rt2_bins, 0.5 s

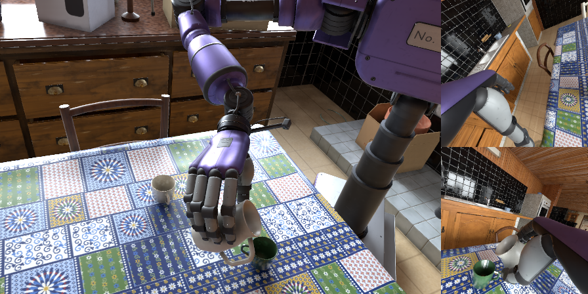R 781 -415 880, 49 35 -80, 87 -13 47, 87, tips 28 24 218, 36 132 219, 7 141 219, -22 141 213, -48 136 191. L 780 -8 1052, 0 0 -100, -100 0 0, 168, tips 26 18 216, 37 -182 218, 7 -183 219, -22 -184 213, -49 -181 180. Camera 1336 -330 1546, -76 -21 -61, -36 93 13

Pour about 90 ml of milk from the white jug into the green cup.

0 129 130 125 113 123 128 146 127 128 127 128 129 128 128 128 128 128 128 128 128 128 128 128 128 128 128 128 128 0 128 128 128 128 128 128 128 128 128 128 128 128 128 128 128
